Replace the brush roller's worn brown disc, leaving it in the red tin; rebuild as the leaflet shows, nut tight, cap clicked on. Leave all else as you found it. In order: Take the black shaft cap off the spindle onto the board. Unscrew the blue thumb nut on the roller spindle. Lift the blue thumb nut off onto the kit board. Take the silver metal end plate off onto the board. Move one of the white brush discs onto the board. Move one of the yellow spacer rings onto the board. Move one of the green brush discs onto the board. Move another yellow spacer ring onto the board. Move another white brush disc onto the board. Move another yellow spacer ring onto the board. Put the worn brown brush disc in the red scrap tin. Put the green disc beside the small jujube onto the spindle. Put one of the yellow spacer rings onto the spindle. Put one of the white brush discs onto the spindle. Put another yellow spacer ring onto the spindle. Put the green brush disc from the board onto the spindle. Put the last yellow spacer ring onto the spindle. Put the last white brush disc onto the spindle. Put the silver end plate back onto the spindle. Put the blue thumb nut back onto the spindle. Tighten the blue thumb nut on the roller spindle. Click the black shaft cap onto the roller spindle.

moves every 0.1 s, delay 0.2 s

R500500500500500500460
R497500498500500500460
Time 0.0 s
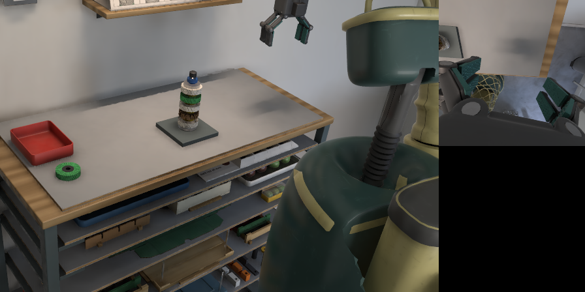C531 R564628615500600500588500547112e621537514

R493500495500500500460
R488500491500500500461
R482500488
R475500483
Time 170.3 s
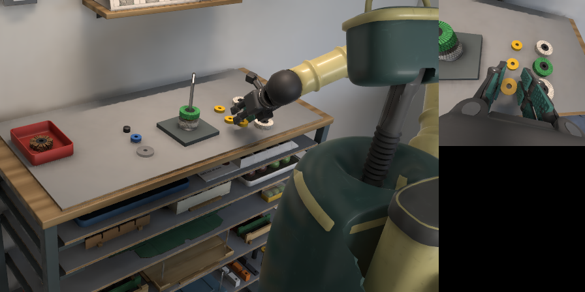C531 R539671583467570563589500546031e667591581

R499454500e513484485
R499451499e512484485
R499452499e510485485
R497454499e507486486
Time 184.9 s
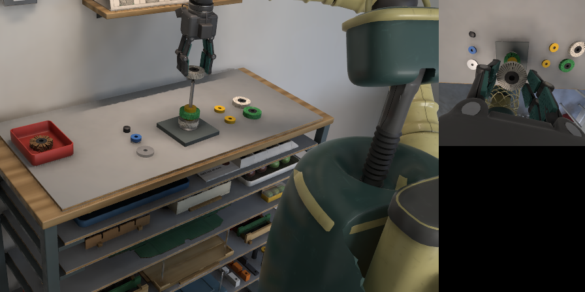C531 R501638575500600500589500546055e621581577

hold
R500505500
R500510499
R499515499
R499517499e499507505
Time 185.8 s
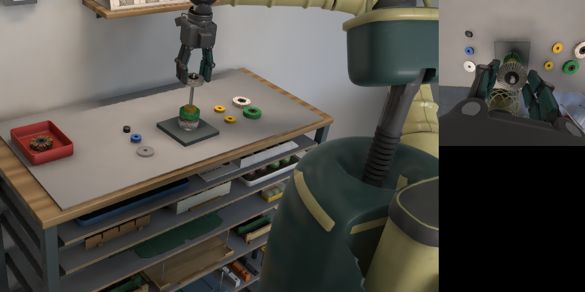C531 R501645575500600501589500546055e621583579

R500518500e500507505
R500518500e499506505
R500517500e499506504
R500514500e499505503
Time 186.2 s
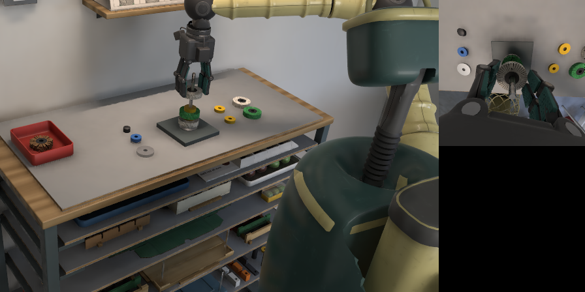C531 R501655575500600500589500546055e621586581

R500510500e499504502
R500507500e499503502
R500507500
R500507500
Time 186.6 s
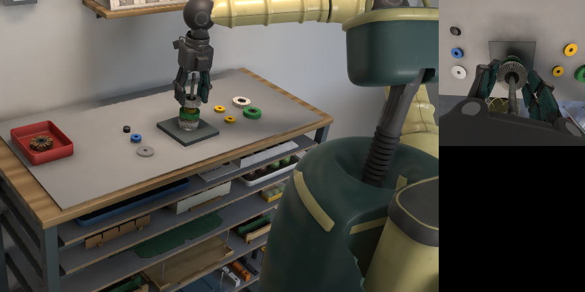C531 R501661575500600500589500546055e620588583

hold
hold
hold
R500500500500500500518
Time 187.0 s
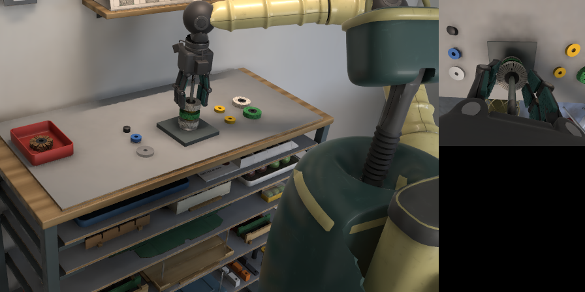C531 R501663575500600500589500546055e620589583

hold
hold
hold
hold
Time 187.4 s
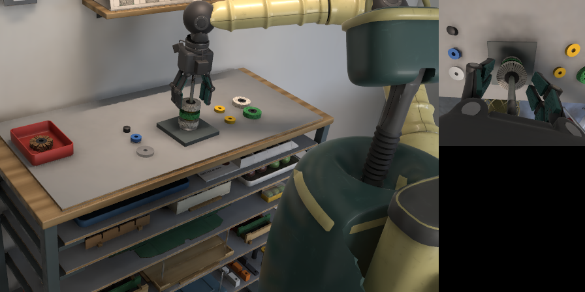C531 R501663575500600500589500546074e620589583

hold
R500495499
R500489499
R500480499
R500473499e502492495
R500468498e502491494
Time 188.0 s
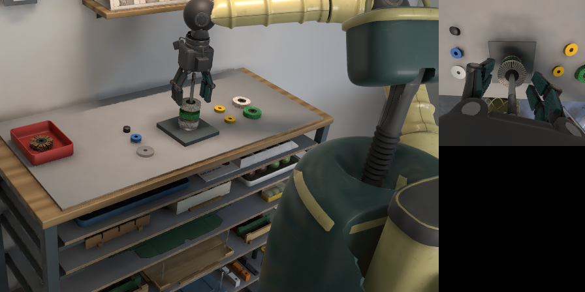C531 R501660575500600500589500546074e621588583

R500466499e501489492
R499465499e500488492
R500465501e501489492
R506469505e506491494
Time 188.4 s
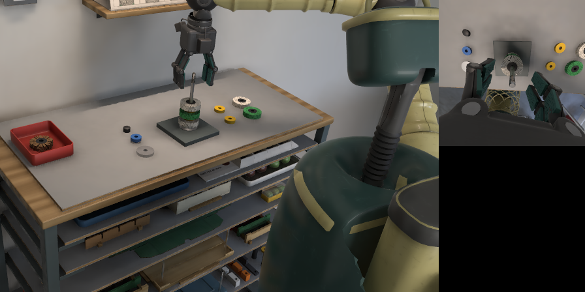C531 R501646575500600500589500546074e622584580

R514475510500500500478e514495497
R525485518e525500503
R533494526e533505507
R538499529e536507508
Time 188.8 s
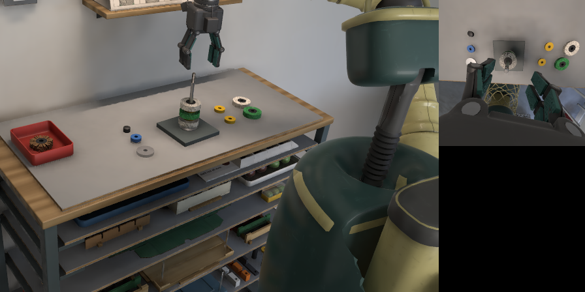C531 R506633577500600500589500546066e625580577

R538500527e536508507
R535503524e533509506
R531510521e529510505
R523518517e522512506
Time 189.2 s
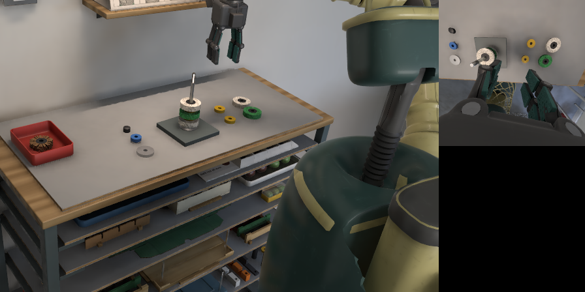C531 R522633589499600500589501546052e640583580

R516525512e515512507
R508532506e509513508
R504537502e505514509
R502541501e502514509
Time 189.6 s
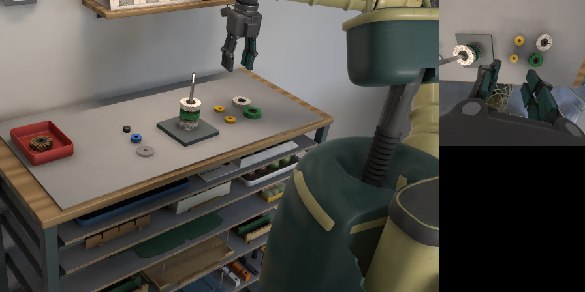C531 R532644595500600500589500546052e651589583

R500543500e500514509
R499543500e499515509
R500542499e498516509
R500537500e498514508
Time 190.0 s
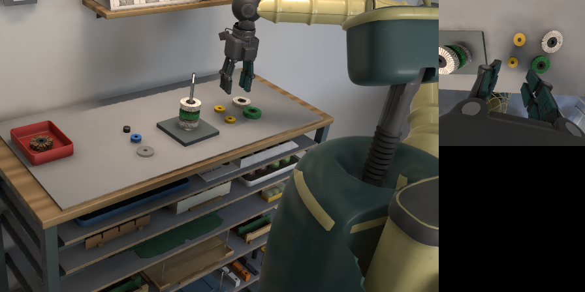C531 R532662596500600500589500546052e652596587

R500531500e498512506
R500522500e499508504
R500514500e499506503
R500506500
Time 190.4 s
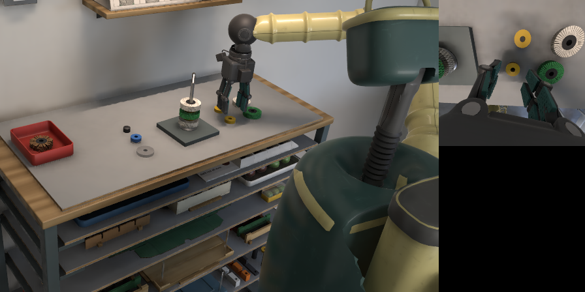C531 R532675596500600500589500546052e651600589

hold
hold
hold
hold
R499503500
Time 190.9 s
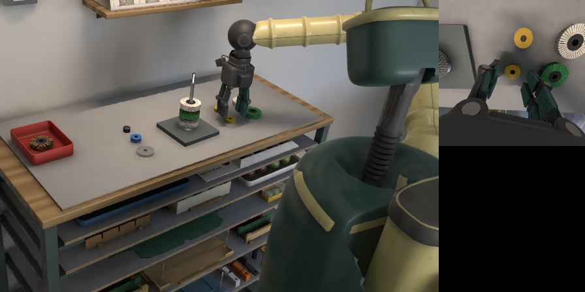C531 R532678596500600500589500546052e651602590

R499507500
R499510501
R499510501
R499509501
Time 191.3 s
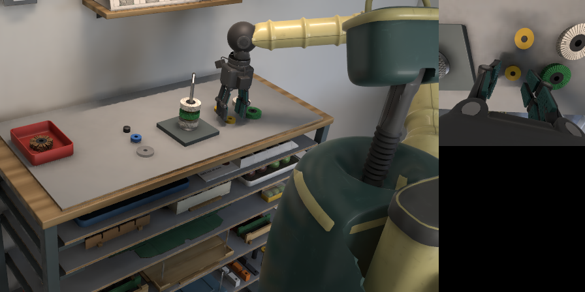C531 R532680596500600500589500546052e650602591

R500507500
R500504500
hold
R500500500
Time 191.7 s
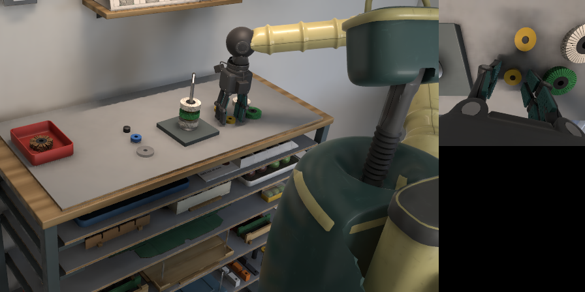C531 R532683596500600500589500546052e650603591

R500500500500500500474
hold
hold
hold
hold
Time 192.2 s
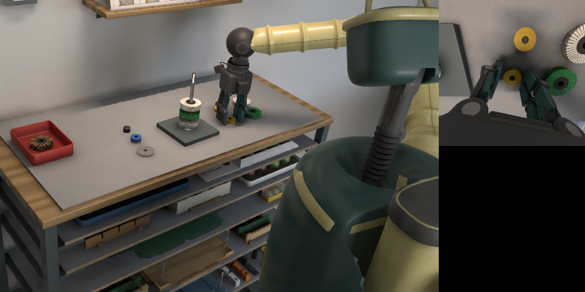C531 R532684596500600500589500546035e650603591

hold
R500500499500500500496
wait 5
R500495500e500501500
R499489500e501499499
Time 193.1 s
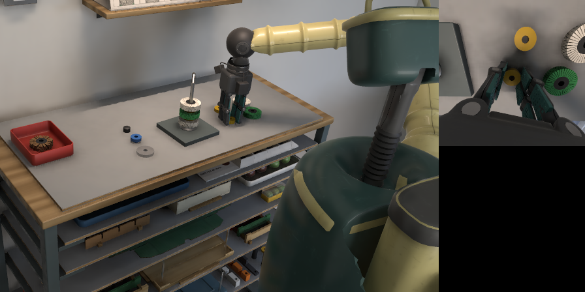C531 R532684596500600500589500546029e650603591

R499483500e501495497
R500478499e501491496
R500472499e502489495
R500467500e502488493
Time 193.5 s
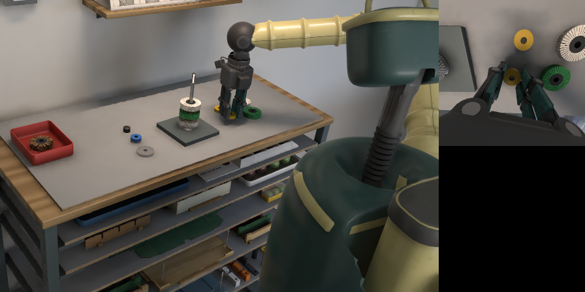C531 R532678596500600500589500546029e651603591

R500461500e501486492
R499454500e501483491
R499452499e500483490
R499454499e498484490
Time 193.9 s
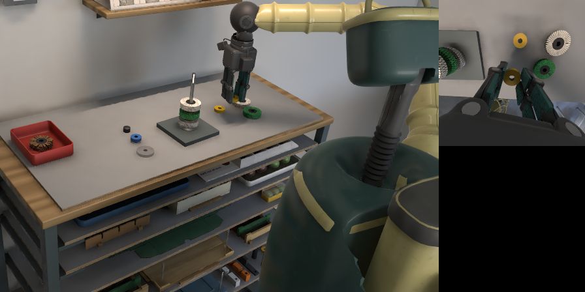C531 R532660596500600500589500546029e652595587

R498455499e497484490
R496456499e494484490
R491463493e489485491
R485470488e484485492
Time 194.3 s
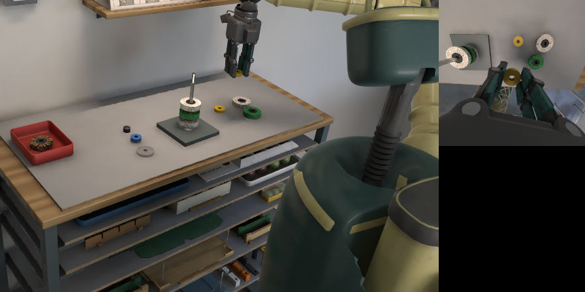C531 R531643596500600500589501546029e651590583

R478481482e477487493
R471489478e472489493
R466496474e468491493
R464498473e466492493
